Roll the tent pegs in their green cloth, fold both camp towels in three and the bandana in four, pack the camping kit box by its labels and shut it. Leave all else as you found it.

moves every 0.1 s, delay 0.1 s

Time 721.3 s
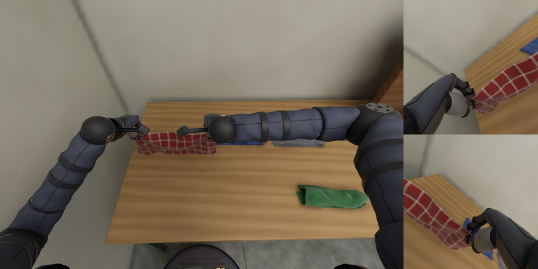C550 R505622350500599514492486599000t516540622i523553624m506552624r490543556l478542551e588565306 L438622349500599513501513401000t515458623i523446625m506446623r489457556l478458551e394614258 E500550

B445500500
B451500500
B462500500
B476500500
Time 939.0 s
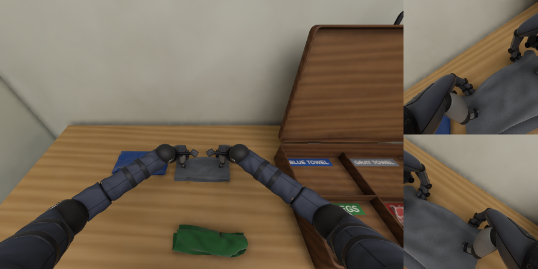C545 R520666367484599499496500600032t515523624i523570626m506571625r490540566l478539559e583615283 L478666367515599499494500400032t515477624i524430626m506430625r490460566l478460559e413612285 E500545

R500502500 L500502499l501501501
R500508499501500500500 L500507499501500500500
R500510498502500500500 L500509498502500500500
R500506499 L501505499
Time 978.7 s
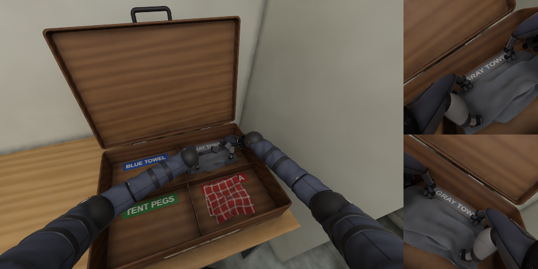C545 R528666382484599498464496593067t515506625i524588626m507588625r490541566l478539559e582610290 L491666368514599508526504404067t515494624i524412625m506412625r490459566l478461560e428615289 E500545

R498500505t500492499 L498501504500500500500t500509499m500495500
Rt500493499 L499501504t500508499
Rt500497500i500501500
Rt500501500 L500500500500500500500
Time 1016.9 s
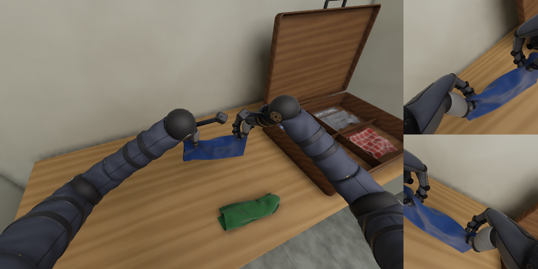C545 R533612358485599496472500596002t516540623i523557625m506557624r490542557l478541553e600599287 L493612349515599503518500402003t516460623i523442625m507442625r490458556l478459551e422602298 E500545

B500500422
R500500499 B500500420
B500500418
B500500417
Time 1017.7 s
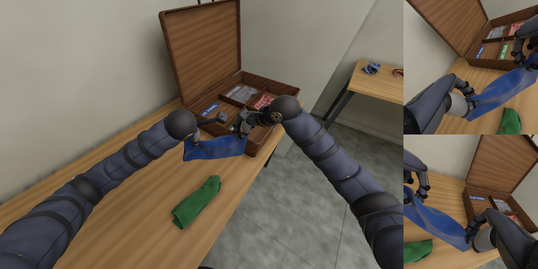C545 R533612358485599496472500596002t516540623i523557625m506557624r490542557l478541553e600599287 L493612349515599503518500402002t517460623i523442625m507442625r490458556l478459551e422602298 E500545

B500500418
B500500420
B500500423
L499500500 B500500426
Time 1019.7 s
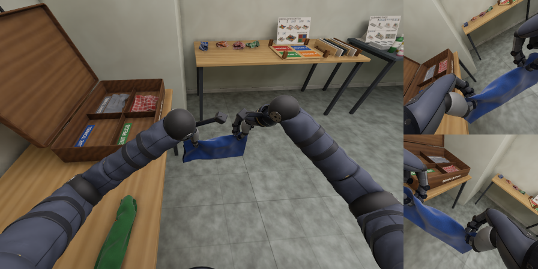C545 R532612359485599496472499596002t515540623i523556625m506557624r490542557l478541553e600600288 L492611349515599503518500402002t517460623i523443625m507443625r490458556l478459551e422602299 E500545

B524500501
B530500500
B535500500
B541500500
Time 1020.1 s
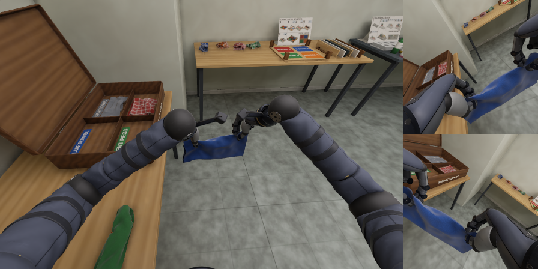C545 R532612358485599496472500596002t515540623i523556625m506557624r490542557l478541553e600599287 L492612349515599503518500402002t517460623i523443625m507443625r490458556l478459551e422602298 E500545

B547500500
B552500500
B557500500
B561500500
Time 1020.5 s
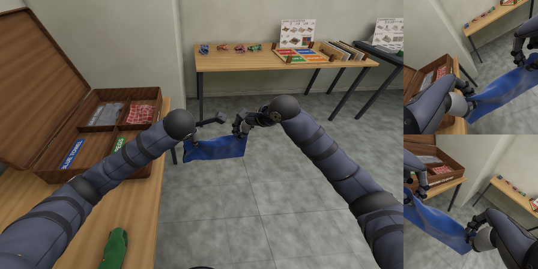C545 R532612359485599496472499596002t515540623i523556625m506557624r490542557l478541553e600599288 L492612349515599503518500402002t517460623i523443625m507443625r490458556l478459551e422602299 E500545

B564500500
B567500500
B569500500
B571500500
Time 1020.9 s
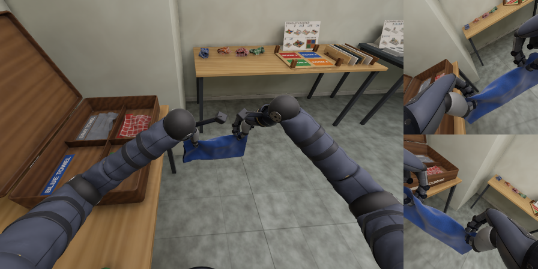C545 R532612358485599496472500596002t515540623i523556625m506557624r490542557l478541553e600599287 L492612349515599503518500402002t517460623i523443625m507443625r490458556l478459551e422602299 E500545

B572500500
B572500500
B571500500
B570500500
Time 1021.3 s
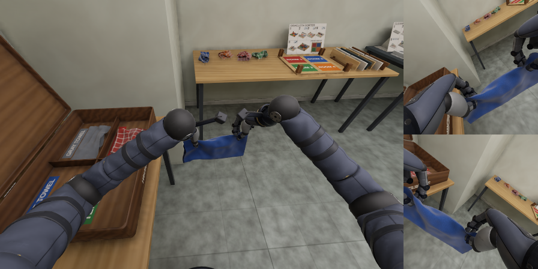C545 R532612358485599496472500596002t515540623i523556625m506557624r490542557l478541553e600599287 L492612349515599503518500402002t517460623i523443625m507443625r490458556l478459551e422602298 E500545

B569500500
B566500500
B563500500
B560500500
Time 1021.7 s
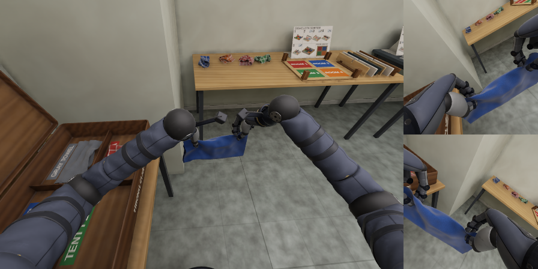C545 R532612358485599496472500596002t515540623i523556625m506557624r490542557l478541553e600599287 L492612349515599503518500402002t517460623i523443625m507443625r490458556l478459551e422602298 E500545

B556500500
B551500500
B546500500
B540500500
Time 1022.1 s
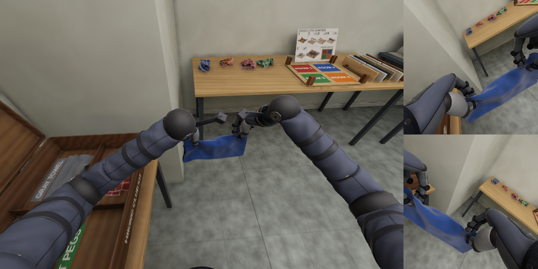C545 R532612358485599496472500596002t515540623i523556625m506557624r490542557l478541553e600599287 L492612349515599503518500402002t517460623i523443625m507443625r490458556l478459551e422602298 E500545

B534500500
B528500500
B522500500
B515500500
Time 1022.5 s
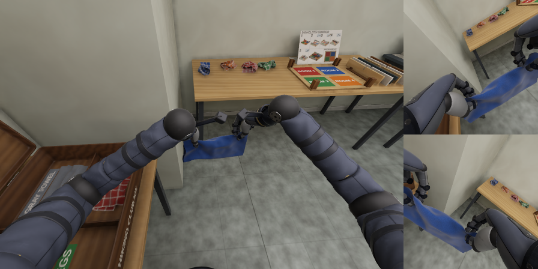C545 R532612358485599496472500596002t515540623i523556625m506557624r490542557l478541553e600599287 L492612349515599503518500402002t517460623i523443625m507443625r490458556l478459551e422602298 E500545

B508500499
L500499498 B503500501
B500500506
B499500513
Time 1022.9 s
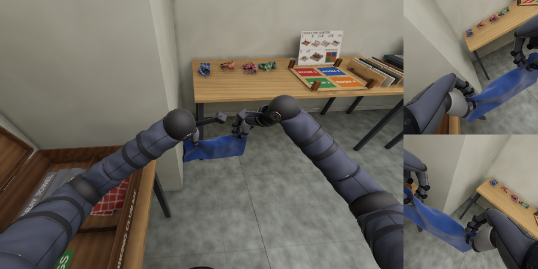C545 R532612358485599496472500596002t515540623i523556625m506557624r490542557l478541553e600599287 L492612349515599503518500402002t517460623i523443625m507443625r490458556l478459551e422602298 E500545

B500500521
R498500501 B500500529
L498500501 B500500536
B500500543
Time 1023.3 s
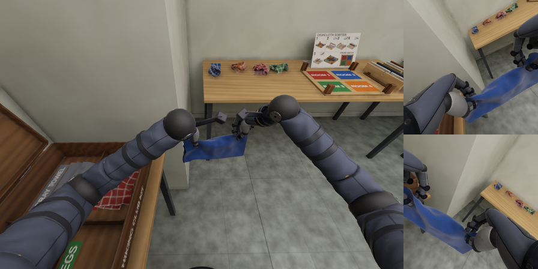C545 R532612358485599496472500596002t515540623i523556625m506557624r490542557l478541553e599599287 L492612349515599503518500402002t517460623i523443625m507443625r490458556l478459551e422602298 E500545

R499499499 B500500549
L499500499500499500500 B500500554
R499500500 B500500559
B500500565
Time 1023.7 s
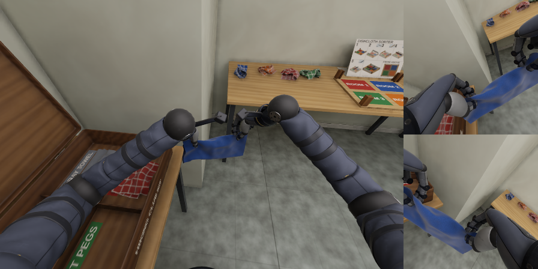C545 R532612359485599496472500596002t516540623i523556625m506557624r490542557l478541553e599599287 L492612349515599503518500402002t517460623i523443625m507443625r490458556l478459551e422602298 E500545

B500500570
B500500573
B500500576
B500500579
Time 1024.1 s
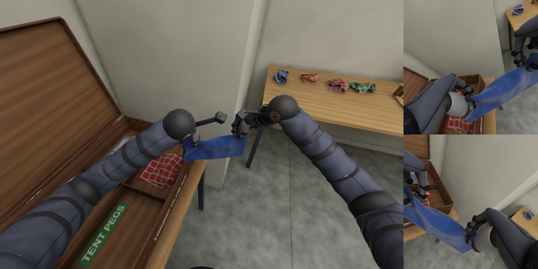C545 R532612359485599496472500596002t516540623i523556625m506557624r490542557l478541553e599599287 L492612349515599503518500402002t517460623i523443625m507443625r490458556l478459551e422602298 E500545

B500500581
L499500500 B500500582
R499499499 B500500583
B500500583
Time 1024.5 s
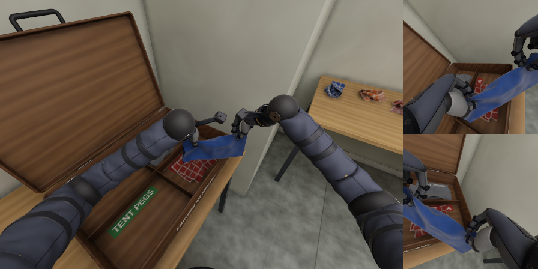C545 R532612358485599496472500596002t516540623i523556625m506557624r490542557l478541553e599599287 L492612349515599503518500402002t516460623i523443625m507443625r490458556l478459551e422602298 E500545

B500500582
R500500500 L500499499 B500500581
B500500579
B500500576
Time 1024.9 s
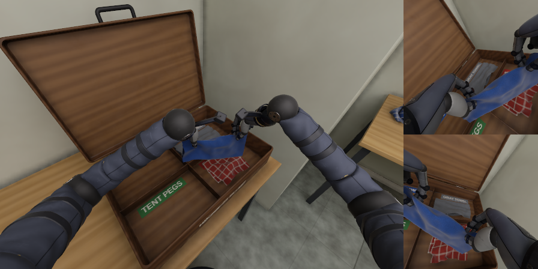C545 R532612359485599496472500596002t516540623i523556625m506557624r490542557l478541553e599599288 L492612349515599503518500402002t516460623i523443625m507443625r490458556l478459551e422602298 E500545

B500500572
B500500568
B500500564
B500500559
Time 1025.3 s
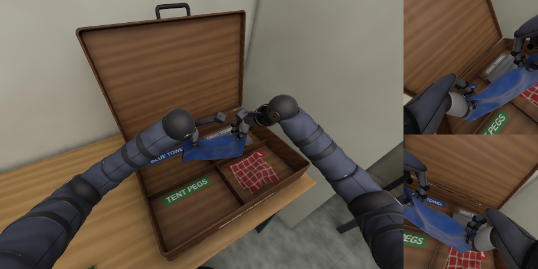C545 R532612359485599496472500596002t516540623i523556625m506557624r490542557l478541553e599599288 L492612349515599503518500402002t515460623i523443625m507443625r490458556l478459551e422602298 E500545

B500500553
R501500499 L501500500 B500500547
B500500540
B500500534
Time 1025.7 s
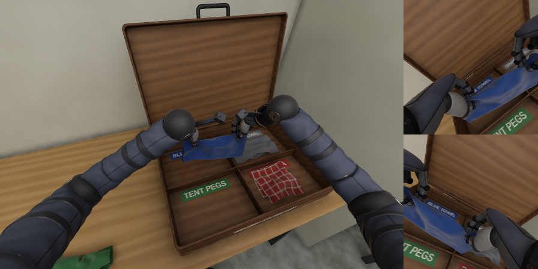C545 R532612358485599496472500596002t516540623i523556625m506557624r490542557l478541553e600599287 L492612349515599503518500402002t515460623i523443625m507443625r490458556l478459551e422602298 E500545

B500500527
R501499500 L501500499 B500500519
B500500511
R502500499 L502500500 B500500505
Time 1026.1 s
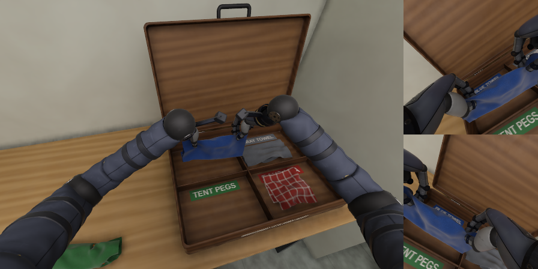C545 R532612358485599496472500596002t516540623i523556625m506557624r490542557l478541553e600599287 L492612349515599503518500402002t515460623i523443625m507443625r490458556l478459551e422602298 E500545

R502500499
hold
hold
hold
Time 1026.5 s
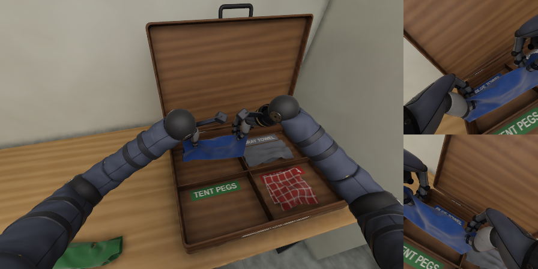C545 R532612358485599496472500596002t516540623i523556625m506557624r490542557l478541553e600599287 L492612349515599503518500402002t515460623i523443625m507442625r490458556l478459551e422602298 E500545

hold
hold
hold
hold
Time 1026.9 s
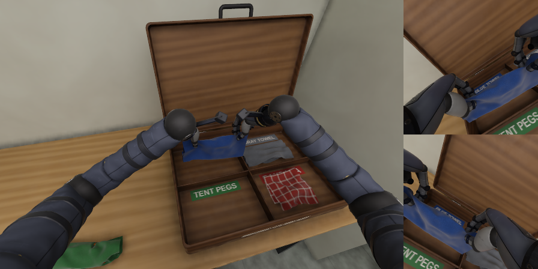C545 R532612358485599496472500596002t516540623i523556625m506557624r490542557l478541553e600599287 L492612349515599503518500402002t515460623i523443625m507442625r490458556l478459551e422602298 E500545

hold
hold
hold
R500508499 L500508499
R500517499 L500517498
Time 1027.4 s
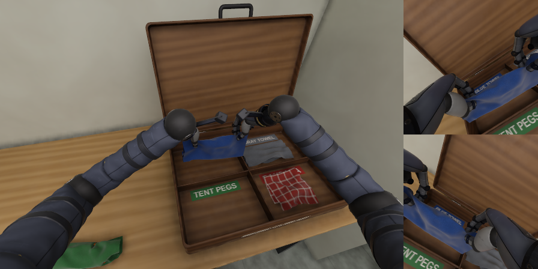C545 R532612358485599496472499596002t516540623i523556625m506557624r490542557l478541553e600600287 L492612349515599503518500402002t515460623i523443625m507442625r490458556l478459551e422603298 E500545

R500521499 L500520498
R500520499500499500500 L500519498
R501519498 L500520498500499500500
R501519498 L500520498
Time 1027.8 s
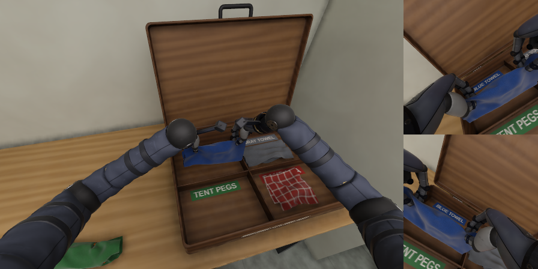C545 R532621358485599496471500596002t516540623i523556625m506557624r490542557l478541553e600603283 L492621348515599503519500402002t515460623i523443625m507442625r490458556l478459551e421607294 E500545

R500520499 L501520497
R500519499 L501519498
R500518498 L500517499
R500516499 L500516499
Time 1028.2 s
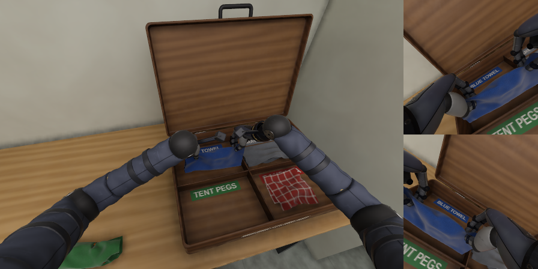C545 R532629357485599496471500596002t516540623i523556625m506557624r490542557l478541553e600606280 L493630347515599503519500402002t515460623i523443625m507442625r490458556l478459551e420610291 E500545

R500516499 L500516498e496503495
R500515499 L500515499
R500515499 L500515500
R500516500 L500516500
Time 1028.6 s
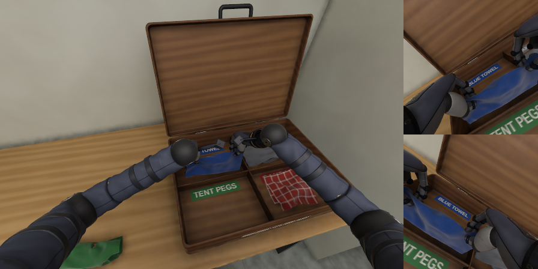C545 R533637357485599496471500596002t516540623i523556625m506557624r490542557l478541553e600609278 L493637347515599503519500402002t515460623i523443625m507442625r490458556l478459551e419612289 E500545

R499517503499500499500 L499517502499500499500
R498517506498499499500 L498517506
R498517508m500498500 L497517508498500499500
R498517509498500500500 L497517509
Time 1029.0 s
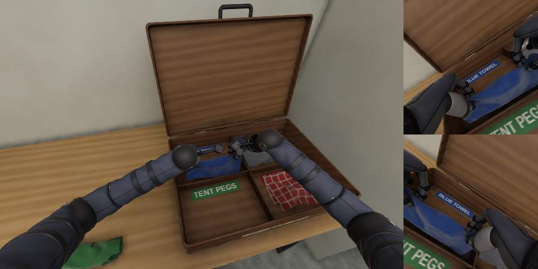C545 R532644359486599494470502595002t516540623i523556625m506557624r490542557l478541553e598610278 L492644349516599501519498402002t515460623i523443625m507442625r490458556l478459551e419614287 E500545

R498515510498501499500 L498514510498499500500
R498511511498500499500 L498512511497500500500
R497510512498500500500 L497510512498500499500
R497511512498500500500 L497510512498500499500
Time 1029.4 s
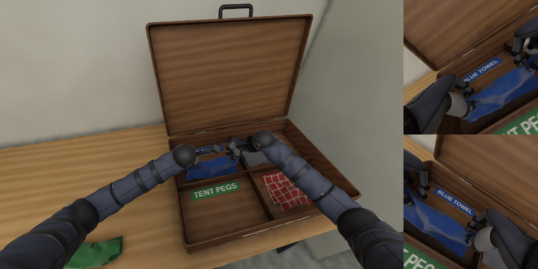C545 R531650363486599490470505595001t516540623i523556625m506556625r490542557l478541553e593611282 L491650353516599497519494402002t515460623i523443625m507442625r490458556l478459551e420614287 E500545

R496511511498500499500 L497511511498500499500
R497510512498500499500 L497510512498500499500
R497509512 L497510512
R497509513499500500500 L497509513499500500500e502496506
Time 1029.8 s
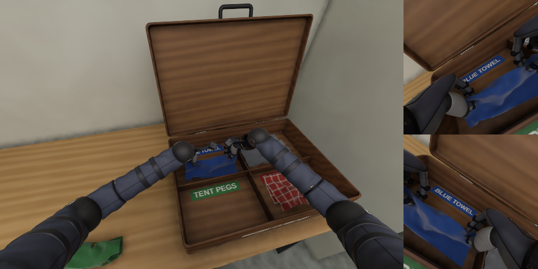C545 R530655368487598487471509595001t516540623i523556625m506556625r490542557l478541553e588610286 L490655358518598494519491402002t515460623i523443625m507443625r490458556l478459551e422613288 E500545

R497509513499500499500 L496508513499500500500
R497509513499500499500 L496508514499500500500
R497508514499501500500 L497509513498500499500
R496509514499500500500 L497509513
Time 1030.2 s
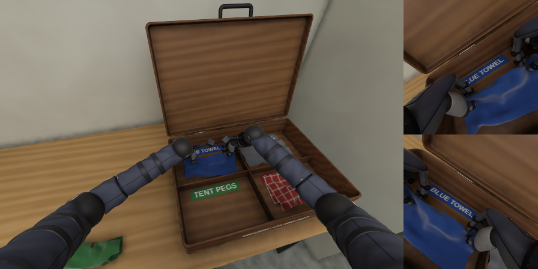C545 R528659374488598485471511595001t516540623i523556625m506556625r490542557l478541553e582609290 L488659364518598492519489402002t515460623i523443625m507443625r490458556l478459551e423612291 E500545

R496508515 L496508515
R496508516 L495508517
R496508517 L495508518
R496508516 L496508516
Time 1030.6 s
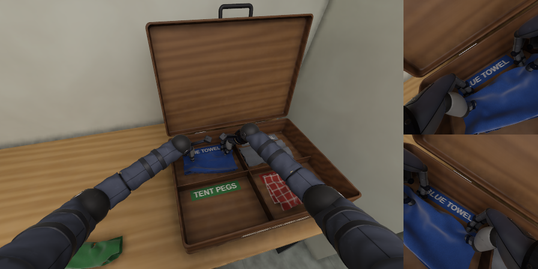C545 R527663381488598484470512595001t516540623i523556625m506556625r490542557l478541553e575607295 L487663371518598491519488403002t515460623i523443625m507443625r490458556l478459551e426610293 E500545

R497504510t500503499i500498500m500498499 L498504510
R499501503 L499501503
hold
hold
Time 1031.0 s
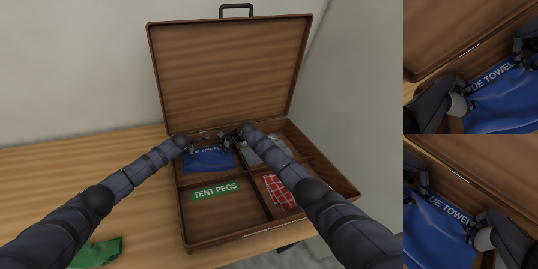C545 R526664384488598484470512595001t516540623i524556625m506556625r490542557l478541553e572606297 L486664375519598491519488403002t515460623i523443625m507443625r490458556l478459551e428610294 E500545

hold
hold
R499500500
R499500500
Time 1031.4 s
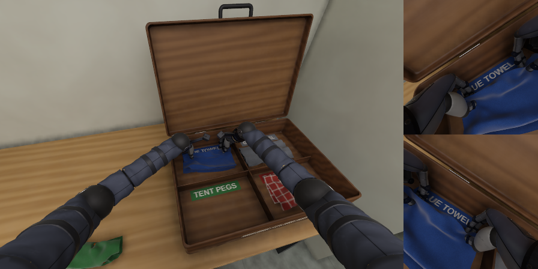C545 R525664384488598484471512595001t516540623i524556625m506556625r490542557l478541553e572606297 L486664375519598492519488403002t515460623i523443625m507443625r490458556l478459551e428610294 E500545

hold
hold
R500503501503500501500 L500504500503500501500
R500506500506500501500 L500506500507500502500
R500505499505500501500 L500505499
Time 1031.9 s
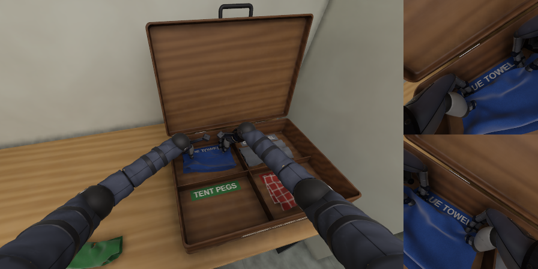C545 R525665385487598487470508595001t516540623i524556625m506556625r490542557l478541553e573607295 L486666375517598495519491402002t515460623i523443625m507443625r490458556l478459551e427611292 E500545

Rt500504499i499498499 Lt502488496
Rt500505499i499497499m500497499
Rt500504499i499498499m500498499l500500499
Rt500505498i500497499 Lr500499500
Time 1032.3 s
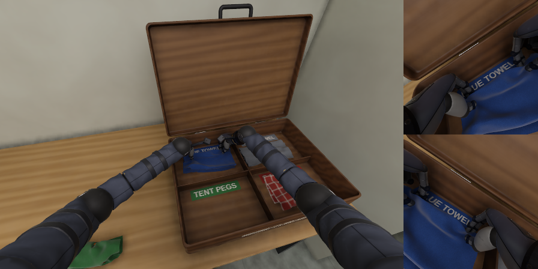C545 R525666385486599491470505595001t516540623i523556625m506556625r490542557l478541553e573608295 L486666375517599498519495402002t515461623i523444625m507443625r490458556l478459551e427611292 E500545

R501502497502500500500t500502499i500499499m500499499r500500501l500500501 L501502498502500501500t501492497i500503498m499503498r500500501l500500501
R502503495503500501500t500495500i500503500m500503500r501498503 L502502495503500501500t501501500i501498500m499498500r500503503l501501503
R501502495502500501500t499491501i500507500m500506500r500499505l500499504 L502502495502500500500t500508501i501494501m500495501r500503507l501502507
Rt499490502i500506501m500507501r500499504 L501502498501500500500t500509501i500494501m500495501r500501508l500501504
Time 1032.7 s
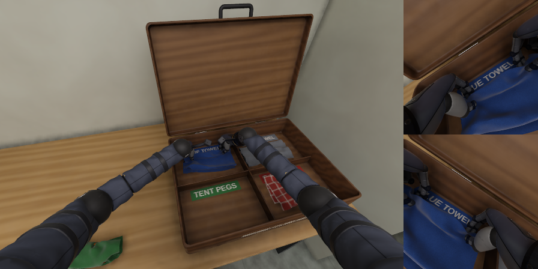C545 R525666384485599493470502595005t516538623i524558625m506558625r490541559l478541553e575610292 L486666374516599501519498402005t515462624i524442625m506440625r490459558l479460553e426612291 E500545

Rt499492502i500504501m500504501 Lt500509500i500495500m500496500
Rt500495501r500500502l501500502 Lt500504500m500497500l500500502
Rm500501500r500500502 Li500499500r500500501
R501501500t500497500r500500502 Lm500498501
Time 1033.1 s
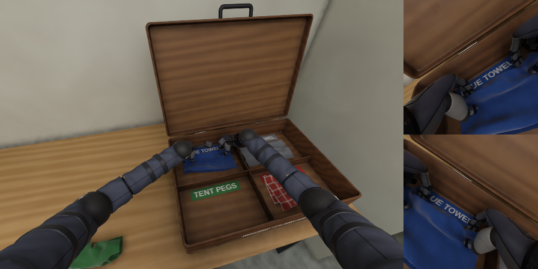C545 R525666383485599494470502595018t515530625i524564626m506563625r490541563l478540557e576610292 L486666373516599501519498402018t515470624i524436625m506437625r490459565l478460557e426613291 E500545

R501501498t500491499i500506499m500508500r500500502l500500502 L500500498t501509500i500493500m500490500l500500501
R501501495t500489499m500510500 L501500495t501510501m500489501l500500501
R501501494t500490499i500506500 L502501495t501509500i500495500m500490500
Rl501499501 L501501497t500505500
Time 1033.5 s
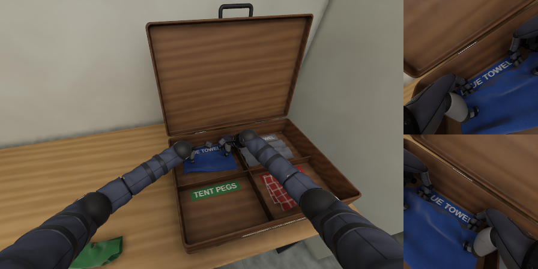C545 R526666382486599494470502595032t515522624i524569625m506569624r490541566l478540559e577611291 L487666372516599501519498402033t515478625i524430625m506428625r490460566l478461559e426613290 E500545

Rt500498500 L501501499
Rt501508500i500498500m500498500r500500499l501499499 Lt499500500i500501500m501496501
Rt501511500i500496500m500497500r500500497l500500497 Lt500492499i500503499m500501500
Rt501510499i500496499m500497500l501500497 Lt500487498i499505499m500504500r500500497l501500497
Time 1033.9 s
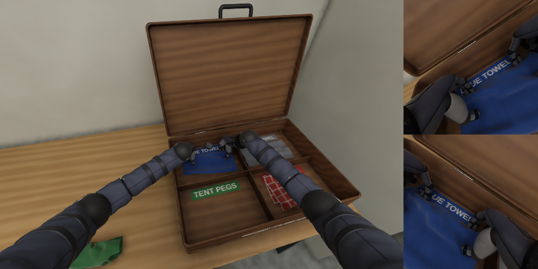C545 R526666382486599494470502596033t515523624i524569625m506571624r490540565l479539559e577611291 L487666372516599501519498402037t515480624i524430625m506426625r490460566l478461559e426613290 E500545

Rt500506499m500496499r500500497l501500497 Lt501486497i499506499m500506499
Rt499501500m500498500r500500497 Lt500495500i500502500m500503500r500500497
Rt499498501l500500498 Lt500501501m500501500r500500497l501499498
Rt500498501r500501498l500501499 Lt499504502l500500498
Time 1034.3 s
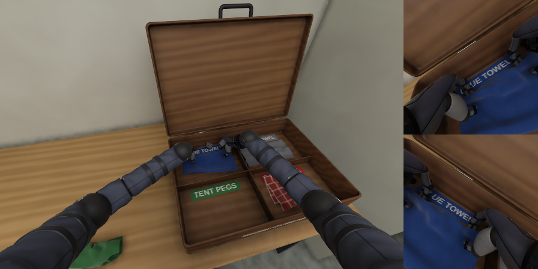C545 R526666382485599494470502595023t516529623i524566624m506568624r490540561l479539555e577611291 L487666372516599501519498402020t516468623i523435625m506430624r490460562l479460556e426613290 E500545

Rt500500501m500499500 Lt500502500m500501500r500499498l500499498
Rr500501500l500501500 Li500501500
Rt500499500i500500501m500499501r500500501l500500501 Lt500499500
Rr500500502 L501500497t500503501i500498501m500499501r500500501l500501501
Rl500499502 L502500493501500500500t500509501i500492501m500495501r500500502l501502503
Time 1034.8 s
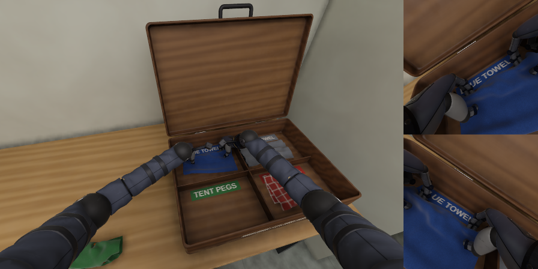C545 R526666382485599494470502595023t515529624i524566625m506567625r490541561l479540555e577611291 L487666372516599501519498402022t515470623i523435625m506430624r490459560l479459554e426613290 E500545

Ri500499500r500500502 L502501494t500514501i500488500m500492501l500502503
Rl500500502 Lt500512501i500490500m500493501r500500502l500501503
Rr500500502 Lt500509500m500494500r500500502
Lt500506500l500500502
